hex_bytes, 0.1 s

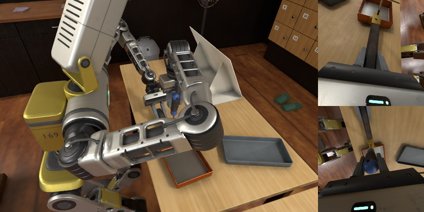R 61 506 585, 0 100 0, 93 0 37, 33. L 16 697 698, 31 57 -76, -93 0 -37, 29. Base. Camera 732, 0 67 74, 100 -1 0

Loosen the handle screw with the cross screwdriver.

800800800800800800FFF800800800800800800FFF800800800
